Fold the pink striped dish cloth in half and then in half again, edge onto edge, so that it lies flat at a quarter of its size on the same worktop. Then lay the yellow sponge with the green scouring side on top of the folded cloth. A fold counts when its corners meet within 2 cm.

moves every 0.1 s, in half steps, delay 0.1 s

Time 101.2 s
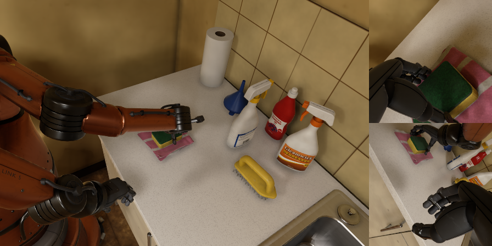C547 R471658324500600500564500577027t513519605i518559605m503559605r489559602e413551291 L499686407509599507557501418075t513505604i518416606m503417605r490415602e446609350

Lt500489500i500506499m500511500r500512500
Lt500495500i500506499m500505500r500505500
Lt500495500i500504500m500505500r500505500
L500496500i500504500m500503500
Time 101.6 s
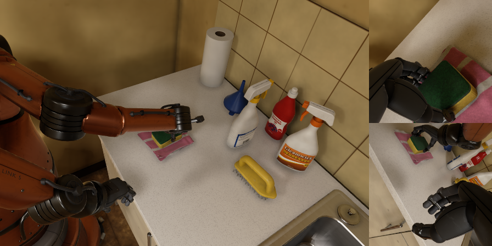C547 R471658324500600500564500577027t513519605i518559605m503559605r489559602e413551291 L499686407509599507557501418057t513496604i517425605m503427605r490427602e446609350

L500486500i500501500m500501500r500505500
L498476499t500489500i500505500m500502500r500505500
L497462497t500484500i500508500m500504500
L498456496t500483499i500508500m500505500
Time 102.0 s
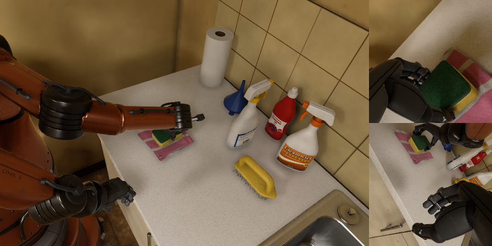C547 R471658324500600500564500577027t513519605i518559605m503559605r489559602e413551291 L499683407509599507557501418054t513494604i517428605m503428605r489430602e445607349

L497470497500498500500t500485498i500508499m500506499r500504500
L498488499t500489498r500506500
L500498500t500493499r500507500
Lt499495500i500503500m500504500r500507500
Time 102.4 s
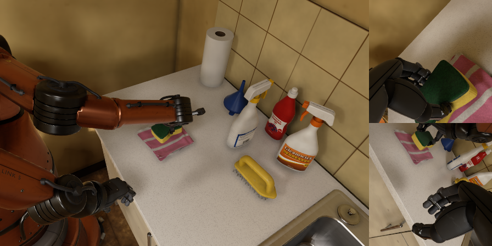C547 R471658324500600500564500577027t513519605i518559605m503559605r489559602e413551291 L499677406509599507558501418040t514486604i517433605m503433605r489433602e444603348

Lt499497500m500503500
L492496516t499497500i500502500
L478490542t499497500i500502500m500501500
L468486564i500501500
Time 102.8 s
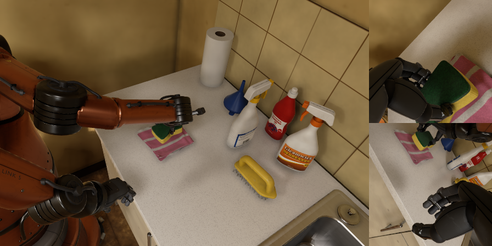C547 R471658324500600500564500577027t513519605i518559605m503559605r489559602e413551291 L498677407509599507557501418043t513489605i517433605m503434605r489436603e445603349

L460488579e507484514
L458492585t500495499
L458498588
L459510583t499495500
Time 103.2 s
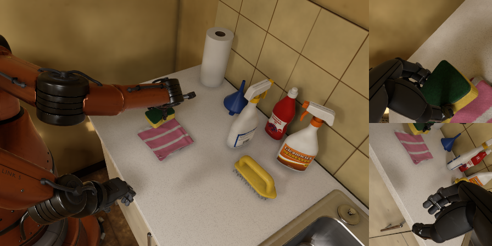C547 R471658324500600500564500577027t513519605i518559605m503559605r489559602e413551291 L489675426509599507557501418046t513492605i517432605m503434605r489437603e447598354

L462522580t499495500i500501500
L471534567
L480546549
L490544528
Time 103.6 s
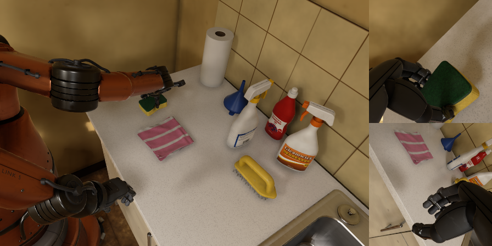C547 R471658324500600500564500577027t513519605i518559605m503559605r489559602e413551291 L483679440509599507558501418047t513493605i517432605m503434605r489437603e451599360

L497532510
L499518502
L500510500
L500506500t499497500i500499500m501498500r500499500
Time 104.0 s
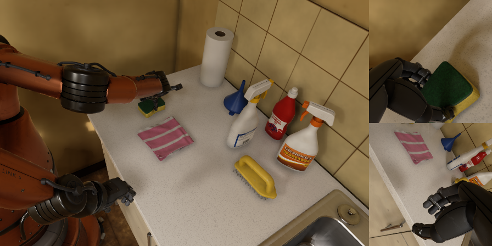C547 R471658324500600500564500577027t513519605i518559605m503559605r489559602e413551291 L481687444509599507557501418047t513493605i517431605m503434605r489437603e453604364

Lt499505501i500491501m500490501r500489501
Lt499513500i500485501m500482501r500482500
Lt499513499i500485499m500482500r501482499
Lt500510498r501485498
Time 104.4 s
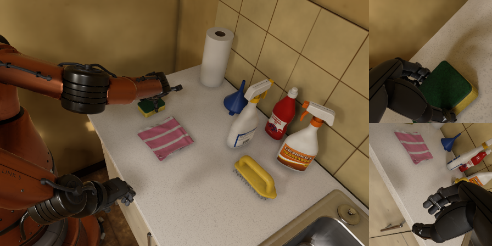C547 R471658324500600500564500577027t513519605i518559605m503559605r489559602e413551291 L481688444509599507557501418070t513502605i517419606m503420606r489423603e453604364

Li500496499r500492499
Lt500502500
hold
hold
